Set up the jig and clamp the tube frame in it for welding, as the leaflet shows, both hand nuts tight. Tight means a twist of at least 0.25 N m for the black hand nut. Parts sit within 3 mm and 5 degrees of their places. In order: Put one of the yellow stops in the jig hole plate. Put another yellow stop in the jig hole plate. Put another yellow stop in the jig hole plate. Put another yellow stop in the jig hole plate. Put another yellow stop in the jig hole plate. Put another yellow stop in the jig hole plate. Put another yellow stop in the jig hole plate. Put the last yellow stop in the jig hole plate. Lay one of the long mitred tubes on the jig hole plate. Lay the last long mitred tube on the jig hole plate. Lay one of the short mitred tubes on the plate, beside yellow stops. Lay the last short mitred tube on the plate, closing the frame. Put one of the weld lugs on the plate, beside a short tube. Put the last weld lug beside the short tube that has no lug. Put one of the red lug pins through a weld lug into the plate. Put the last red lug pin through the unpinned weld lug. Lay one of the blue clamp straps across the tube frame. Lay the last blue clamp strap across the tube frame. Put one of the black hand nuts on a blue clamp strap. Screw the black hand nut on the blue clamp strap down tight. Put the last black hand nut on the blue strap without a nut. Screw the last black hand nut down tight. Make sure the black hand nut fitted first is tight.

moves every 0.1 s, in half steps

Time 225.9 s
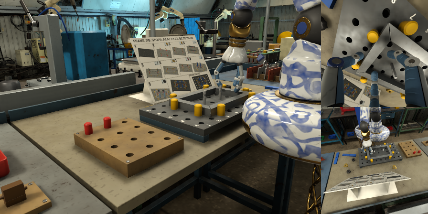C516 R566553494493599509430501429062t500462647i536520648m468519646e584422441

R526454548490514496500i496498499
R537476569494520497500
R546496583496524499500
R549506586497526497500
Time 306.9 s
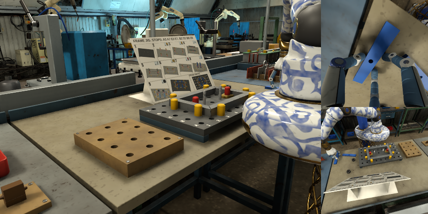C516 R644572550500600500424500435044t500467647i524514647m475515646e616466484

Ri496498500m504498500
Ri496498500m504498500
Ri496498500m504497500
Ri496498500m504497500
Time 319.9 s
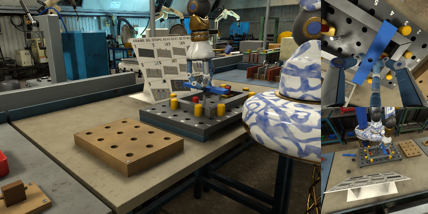C516 R533548463507600499426504433018t500468646i508508642m497507644e571420428

hold
R500498500500500497500
hold
hold
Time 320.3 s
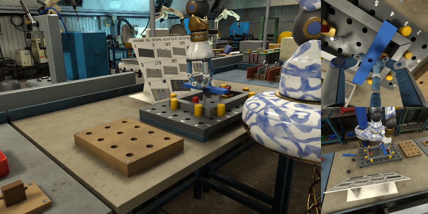C516 R534548463508600499426505433018t500468646i508508642m497507644e570421429

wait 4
R500498500
R500500500
R500500500501498499500
R500502500
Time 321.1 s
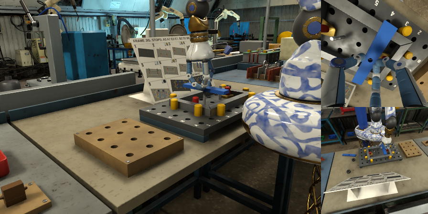C516 R534549463508600499427506432018t500468646i508508642m497507644e569421429

R500504500
R501504499
R501504499
R500504500
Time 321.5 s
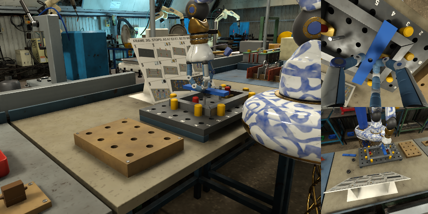C516 R534550463509600500427506432018t500468646i508508642m497507644e569421430

R499506501
R499506501
R500506500
R500504500
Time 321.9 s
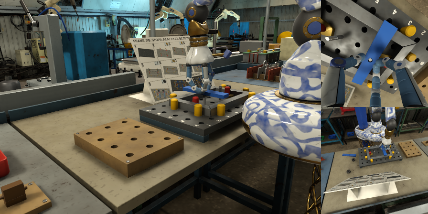C516 R533552463509600500427506432018t500468646i508508642m497507644e567422431

R500504500
R500506500
R501506499
R501506499
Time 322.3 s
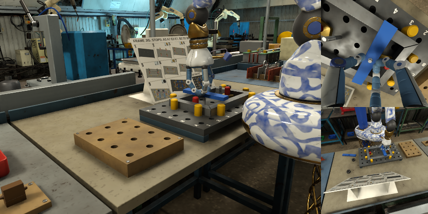C516 R533554463509600500427506432018t500468646i508508642m497507644e566423432

R501506499
R500504500
R500504500
R500502500
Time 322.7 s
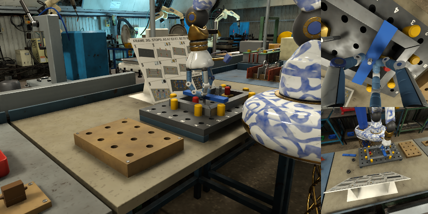C516 R534556463509600500427506432018t500468646i508508642m497507644e565423432

R500502500
R500500500
hold
hold
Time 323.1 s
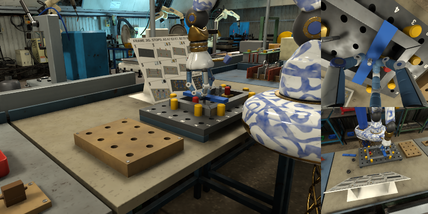C516 R534556463509600500427506432018t500468646i508508642m497507644e565424433

R500502500t500513496i492493495m509491493
Rt500501500i499500500m501500500
Rt500499500i501500500m499500500
Rt500499500i501501500m498501500
Rt500499499i501501499
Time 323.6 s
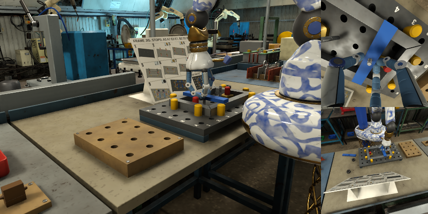C516 R533556463509600500427506432023t500465647i509509643m495509644e564424433

Rt500498500i502501500m498501500
Rt500492500i514506502m485505501
Rt500487500i521510503m471512501
Rt500487500i522510503m471512501
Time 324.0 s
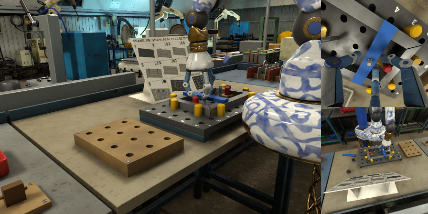C516 R534556463509600500427506432053t500455647i524516645m476516646e564424433

Rt500493500i516507502m481508501
Rt500499500i509504501
Rt500503500
Rt500504500
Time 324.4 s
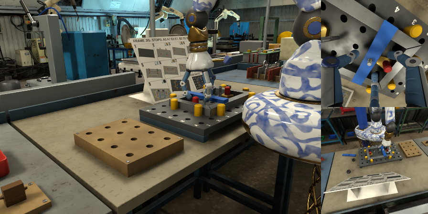C516 R534556463509600500427506432072t500452647i536521646m464521646e564424433

Rt500504500
Rt500504500
Ri501500500
hold
hold
